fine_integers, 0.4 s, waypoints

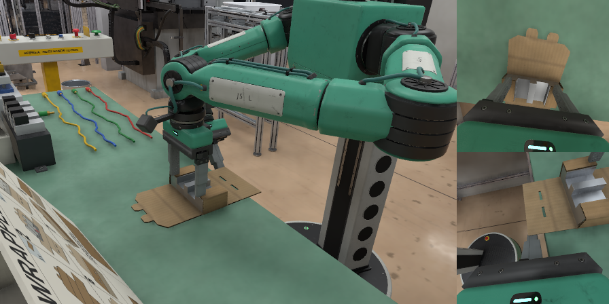R 484 161 -5, -19 65 -74, 96 28 0, 0. L 598 276 48, 0 0 -100, 28 -96 0, 89. Camera 759 894 416, -34 -84 -43, -93 35 5
48406,16147,-531,-14953,-19943,-5797,0,59822,27601,4784,-31088,-4450,-39,8934

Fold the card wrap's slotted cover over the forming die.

49109,16612,2043,-14909,-19876,-5845,0,59822,27590,4357,-31114,-4444,-37,8901
